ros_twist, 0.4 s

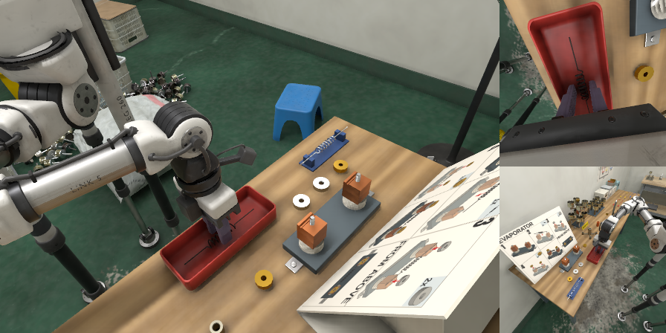R 573 19 25, 9 -1 -100, 98 -18 9, 25. Camera 870 -199 527, -48 53 -70, 80 60 -10

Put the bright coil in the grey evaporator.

twist: {linear: {x: 0.008, y: 0.060, z: 0.145}, angular: {x: 0.00, y: -0.05, z: 0.00}}
gripper: {position: 0.034}
